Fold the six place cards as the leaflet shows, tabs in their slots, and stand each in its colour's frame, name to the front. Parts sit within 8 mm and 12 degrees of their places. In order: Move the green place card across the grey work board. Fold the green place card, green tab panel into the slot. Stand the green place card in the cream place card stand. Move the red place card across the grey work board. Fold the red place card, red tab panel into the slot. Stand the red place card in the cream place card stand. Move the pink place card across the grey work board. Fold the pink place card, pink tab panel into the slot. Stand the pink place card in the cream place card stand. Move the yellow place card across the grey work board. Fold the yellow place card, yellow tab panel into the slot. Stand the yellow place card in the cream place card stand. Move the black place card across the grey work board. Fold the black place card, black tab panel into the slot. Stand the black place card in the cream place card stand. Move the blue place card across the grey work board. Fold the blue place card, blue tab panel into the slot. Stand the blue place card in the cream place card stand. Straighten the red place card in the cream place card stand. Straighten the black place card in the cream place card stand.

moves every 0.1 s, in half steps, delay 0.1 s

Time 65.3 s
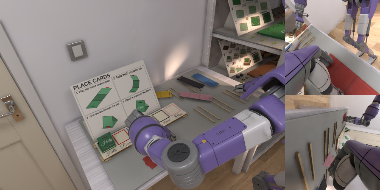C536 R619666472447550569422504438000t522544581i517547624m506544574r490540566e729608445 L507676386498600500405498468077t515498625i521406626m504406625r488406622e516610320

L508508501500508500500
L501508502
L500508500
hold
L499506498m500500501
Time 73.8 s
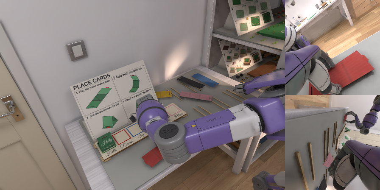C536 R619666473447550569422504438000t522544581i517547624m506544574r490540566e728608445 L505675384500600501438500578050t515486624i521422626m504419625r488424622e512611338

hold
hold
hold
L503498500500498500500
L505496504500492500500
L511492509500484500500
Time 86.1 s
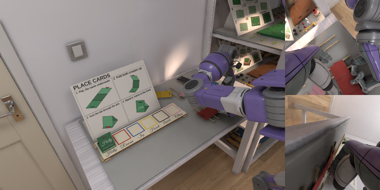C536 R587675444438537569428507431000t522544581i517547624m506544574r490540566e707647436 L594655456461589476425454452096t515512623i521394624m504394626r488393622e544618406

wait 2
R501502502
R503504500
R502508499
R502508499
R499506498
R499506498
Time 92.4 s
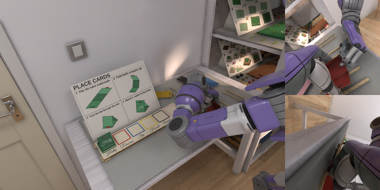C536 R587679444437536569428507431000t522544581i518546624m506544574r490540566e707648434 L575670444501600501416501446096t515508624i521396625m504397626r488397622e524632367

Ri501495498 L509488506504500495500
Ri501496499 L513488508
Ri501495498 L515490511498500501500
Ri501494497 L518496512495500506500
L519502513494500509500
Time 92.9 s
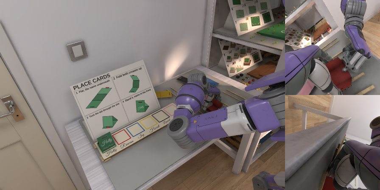C536 R587679444437536569428507431000t522544581i518545624m506544574r490540566e707648434 L578667446504600503416505446096t515509624i521399626m504397626r488397622e524632368

Ri501494497 L518506512494500509500
L516506513494500509500
Ri501494498 L514506510496500508500
Ri501494498 L509506506t500497501
Ri501494497 L504504502
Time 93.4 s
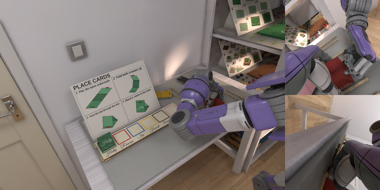C536 R587679444437536569428507431000t522544581i518543622m506544574r490540566e707648434 L582668449497600498416496446096t515510624i521399626m504397626r488397622e527632376

Ri501495497 L500502500500500500500
Ri501496498
Ri500499499 Li500499500m500501500r500501500
Lt500501500i500502500m500504500r500504500
Li500504500m500506500r500506500
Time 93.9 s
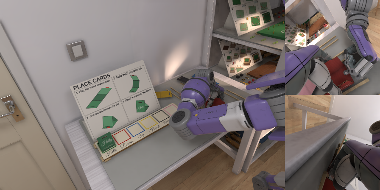C536 R587679444437536569428507431000t522544581i518542622m506544574r490540566e707648434 L583668449496600497416495446095t515508624i521399626m504398626r488397622e528632377

L501502502i500510500m500511500r500510500
Ri500497499 Li500510500m500511500r500511500
Li500510500m500512500r500511500
Ri501496498 Li500510499m500512499r500511500
L500504503i500510499m500512499r500511500
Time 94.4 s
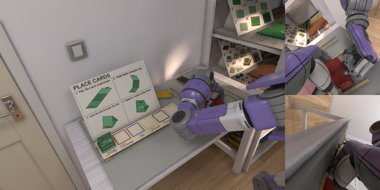C536 R587679444437536569428507431000t522544581i518542622m506544574r490540566e707648434 L583668449496600497416495446083t515509624i521411626m504412626r488411622e528632377

Li500511500m500512500r500512500
L501504502i500512500m500512500r500512500
L501504502t500496501i500499500m500498500r500503499
Ri500496498 Lt500491502i500498500m500496500
Ri500495498 L500504500t500487503i500499500m500496500
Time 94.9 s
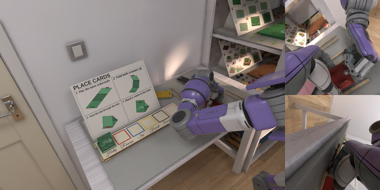C536 R587679444437536569428507431000t522544581i519542622m506544574r490540566e707648434 L583669450496600497416495446067t515509624i521426625m504427625r488428622e528632377

Ri501495498 Lt500489502i500503499r500499500
Lt500491500i500505499m500503499r500502500
L502502499t500495500
Lt500497500
Ri500495498 Lt500497500i500503500m500503500r500502500
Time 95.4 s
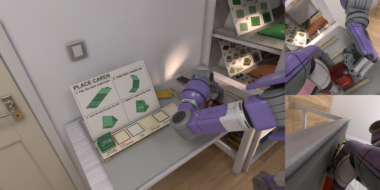C536 R586679444437536569428507431000t522544581i519541622m506544574r490540566e707648434 L583670449496600498416495446053t515494626i521427625m504425625r488427621e528633377

Ri500495498
Ri500497498
Ri500499499 Lt500498499i500503500m500501500r500502500
Ri500497498 Lm500501500
Ri499501500 Lt500498499i500503500m500502500r500503500
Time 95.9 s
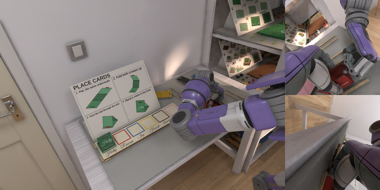C536 R587679444437536569428507431000t521544581i519539621m506544574r490540566e707648434 L583670449496600497416495446047t515490626i521429625m504428624r488429621e528633377

Lt500496499i500505499m500504500r500504500
Ri499501500 Lt500494499i500507499m500506500r500506500
Lt500491499i500509499m500508500r500508500
Lt500491499i500509500m500509500r500509500
Lt500491499i500508500m500508500r500508500
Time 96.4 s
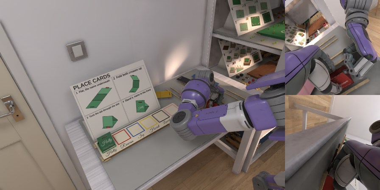C536 R587679444437536569428507431000t522544581i519540621m506544574r490540566e707648434 L583670449496600497416495446035t515485625i521436624m504435625r488436621e528633377

Lt500491498i500508499m500508499r500508500
Ri499500500 Lt500495499m500506499r500507500
Lt500498500i500504500m500505500r500506500
Ri500499500 Lt500501501r500505500
Li500502501m500503501r500504500
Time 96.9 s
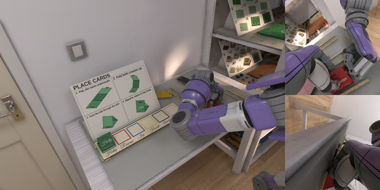C536 R587679444437536569428507431000t522544581i519540621m506544574r490540566e707648434 L583670449496600497416495446015t515476623i521446624m504445624r488448621e528633377

Lt500501500
Lt500499500i500503500m500504500r500502500
Li500502500
Lt500498500i500502500
Lt500498500i500502500m500503500
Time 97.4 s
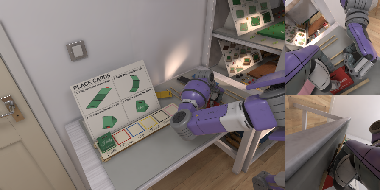C536 R587679444437536569428507431000t522544581i519540621m506544574r490540566e707648434 L583670449496600497416495446013t515477624i521449625m504449625r488453622e528633377

Ri499500500
Ri499501500
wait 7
Ri499500500
Lt500497500i500497501m500499499r500497500
Ri500499500 Lt500494500i500491501m500492499r500492500
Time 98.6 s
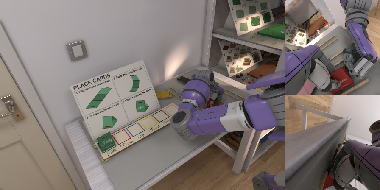C536 R587679444437536569428507431000t522544581i519540621m506544574r490540566e707648434 L583670449496600498416495446011t515477624i521451625m504450626r488453622e528633377

Lt500493500i500487501m500488500r500487500
L501502502t500493500i500489500m500490500r500491500
Lt500494500m500493500r500491500
Lt500495500
Ri499501500 Lt500495499
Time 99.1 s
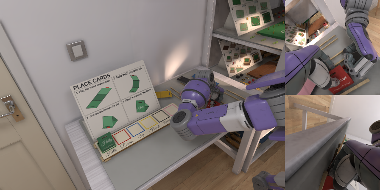C536 R587679444437536569428507431000t522544580i519540621m506544574r490540566e707648434 L583670449495600497416495446019t515472625i521438625m504438625r488440621e528633377

Lt499496499
hold
Ri499501501
Lt500497499
hold
Ri499500500
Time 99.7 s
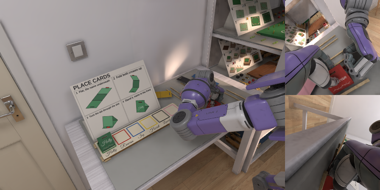C536 R587679444437536569428507431000t521544580i519540621m506544574r490540566e707648434 L583670449496600497416495446017t515469625i521437625m504437625r488436621e528633377

Li500501500m500501500r500505500
Ri499501500 L501500502t501493498i500504499m500502499r500506500
L502500503t501492498
Ri499503501 L502500503
Ri498504501
L502500503
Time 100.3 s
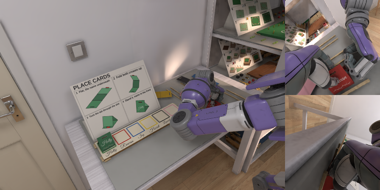C536 R587679444437536569428507431000t521544581i519540621m506544574r490540566e707648434 L583670450496600497416495446015t515469624i521439625m504438625r488441622e528633377

Ri498504502
Lt500491498
Ri498503501
hold
Ri498504501
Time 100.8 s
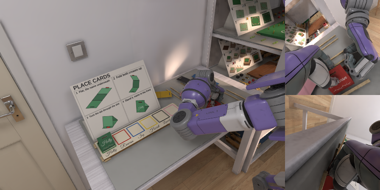C536 R587679444437536569428507431000t522544580i518541622m506544574r490540566e707648434 L583670450495600497416495446015t515469625i521439625m504438624r488442622e528633377

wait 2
Ri499502501
hold
Ri499501501
hold
Ri499501500 Lt500496499i500501500
L500500500t500501500i500501500r500501500
Li500499500m500499500r500499500
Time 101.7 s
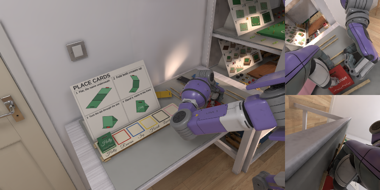C536 R587679444437536569428507431000t522544581i519541621m506544574r490540566e707648434 L583670450495600497416495446015t515469625i521439625m504438624r488441622e528633377

L500502500t500501500i500498500m500498500r500498500
Lt500502500i500497500m500497500r500497500
Ri499500500 Lt500503500i500496500m500496500r500496500
Lt500504500m500498500r500496500
Ri500499500 Li500498500m500499500r500495500
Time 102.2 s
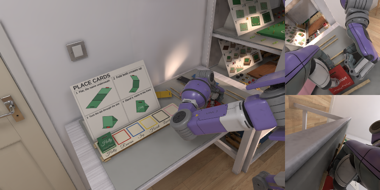C536 R587679444437536569428507431000t522544581i518541621m506544574r490540566e707648434 L583670450496600498416495446020t515472625i521437625m504436624r487439622e528633377

Ri500498499 Lt500493500i500504500m500503501r500502500
hold
Ri500498499 Li500504500m500504500
Ri500498499 Lt500496499i499500500m501500500r500503500
Lt501492497i500502499m500500499
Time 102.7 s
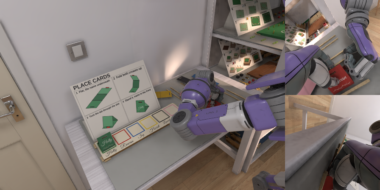C536 R587679444437536569428507431000t522544581i519540621m506544574r490540566e707648434 L583670450496600497416495446017t515470625i521438625m504437625r487439622e528633377

Ri500497499 Li500503499r500502500
Lt501491498i500505499m500502500r500503500
Lr500502499
R501504502 Li500504499r500503499
R501502502i500498499
R502498499i500499499 Lm500501499r500501500
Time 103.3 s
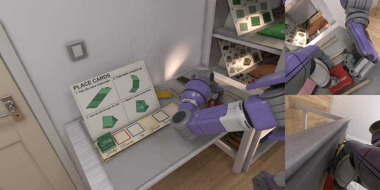C536 R587679444437536569428507431000t522544580i519540621m506544574r490540566e707648434 L583670450496600498416495446015t515469625i521439625m504438625r487441622e528633377

R503494498
R504492495 Lr500502499
R507492493i498507503
R512492486i498509504
R521492488
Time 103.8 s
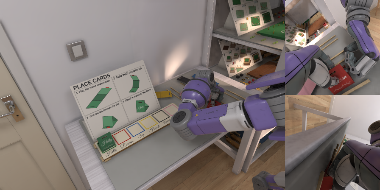C536 R588677443438537569428507431000t522544581i519540621m506544574r490540566e708648434 L583670450496600497416495446015t515468625i521439625m504438625r487441622e528633377

R527490496i499504502
R533486506
R537482515
R540480526499502498500 L500500500
R541478535493506497500 L500498500t499492498r501501500
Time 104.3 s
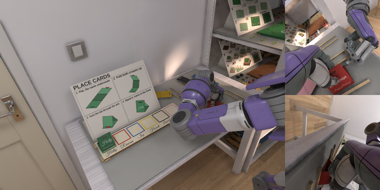C536 R595674442438537569428507431000t522544581i517549625m506544574r490540566e715642434 L583670450496600498416495446015t515468625i521439625m504438625r487441621e528633377

R545478540489508495500 L500492500
R545478544488508494500 L500484500
R545480547488510494500 L499478498
R543484551488510494500 L495474496500498500500
R539490556492506496500 L485472493500492500500
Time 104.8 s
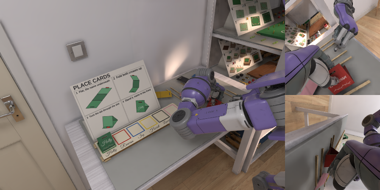C536 R608668454444546569424505435000t522544581i517548625m506544574r490540566e724625440 L583667450496600498416495446015t515468625i521438625m504438625r488441622e528632377

R532492560 L472468491500484500500
R528494558499502498500 L457468484500478500500
R526496555 L447472476498474501500
R521498544 L436480471498472501500e467478445
R515498529 L427490468500470500500
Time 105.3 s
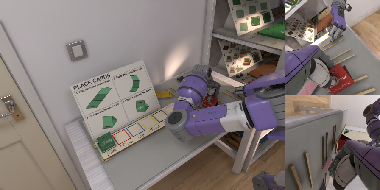C536 R617666469448550569422504438000t522544581i517548625m506544574r490540566e728610444 L575659446496600497426495433014t515468625i521438625m504438625r488441622e522628371

R506498513 L421498470499470498500
R501500504 L415500469499470498500
L432500476500478500500
L468500488
hold
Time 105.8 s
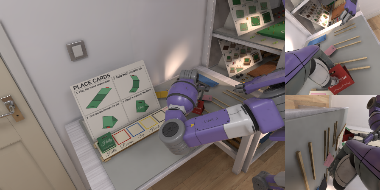C536 R619666473448550569422504438000t522544581i517548625m506544574r490540566e729608445 L554657438497600496446495416014t515468625i521438625m504438625r488441622e516623353

L501500502
hold
R500500500 L480498492500492500500
L445494477500480500500
L421494467500472500500
